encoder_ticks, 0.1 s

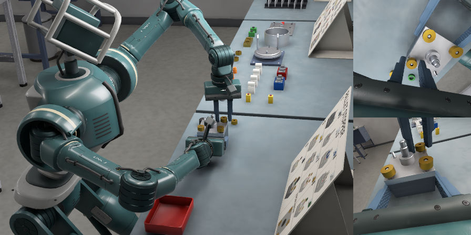R joints 82 25 -101 103 -35 13 -69, 397 142 26, -4 96 -29, 100 4 0, 84. L joints -42 141 44 109 122 -71 158, 425 204 74, 0 0 -100, -95 -30 0, 28. Torso joints 281. Base. Camera 796 -1417 943, -27 84 -46, 96 27 -7
2983,2330,901,3222,1655,2195,1264,84,1571,3656,2554,3290,3434,1243,3842,28,281,0,0,2048

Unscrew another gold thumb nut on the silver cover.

2983,2330,901,3222,1656,2194,1265,74,1569,3650,2554,3293,3429,1247,3831,35,281,0,0,2048
